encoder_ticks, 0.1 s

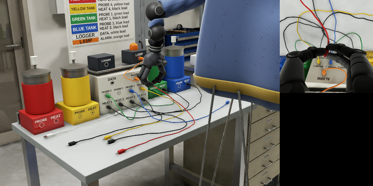R joints 86 53 -105 117 -74 -23 80, 681 -323 159, 21 -8 -98, 30 95 -2, 3, tips 0 -13 157, 15 11 160, -15 12 160. Torso joints 855. Base. Camera -270 896 575, 62 -73 -28, -77 -64 -3
3031,2654,854,3383,1208,1785,2958,3,0,-13,157,15,11,160,-15,12,160,855,0,0,2048

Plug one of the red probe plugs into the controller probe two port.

3062,2595,815,3364,1226,1801,2975,0,0,-9,155,15,8,157,-15,8,157,855,0,0,2048
